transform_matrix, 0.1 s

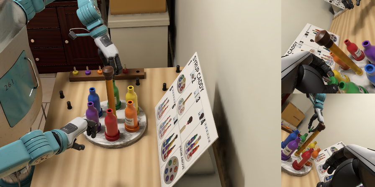R 422 -148 192, 15 38 -91, 38 83 41, 30, tips 15 24 124, 24 69 125, 6 69 125. L 397 205 190, 6 1 -100, -81 58 -4, 16, tips 17 -34 123, 24 -65 125, 6 -64 125. Base. Camera 789 -874 1026, -20 74 -64, 97 23 -4
right matrix: -0.914 0.376 0.155 0.422 0.406 0.833 0.375 -0.148 0.012 0.406 -0.914 0.192; gripper: 0.030; thumb: 0.015 0.024 0.124; index: 0.024 0.069 0.125; middle: 0.006 0.069 0.125
left matrix: -0.577 -0.815 0.055 0.397 -0.816 0.578 0.009 0.205 -0.039 -0.040 -0.998 0.190; gripper: 0.016; thumb: 0.017 -0.034 0.123; index: 0.024 -0.065 0.125; middle: 0.006 -0.064 0.125
base: 0.000 0.000 0.000

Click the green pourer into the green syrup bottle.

right matrix: -0.914 0.376 0.155 0.422 0.406 0.833 0.375 -0.148 0.012 0.406 -0.914 0.193
left matrix: -0.577 -0.815 0.055 0.397 -0.816 0.578 0.007 0.203 -0.038 -0.041 -0.998 0.189; gripper: 0.001; thumb: 0.018 -0.048 0.119; index: 0.022 -0.058 0.123; middle: 0.006 -0.057 0.122
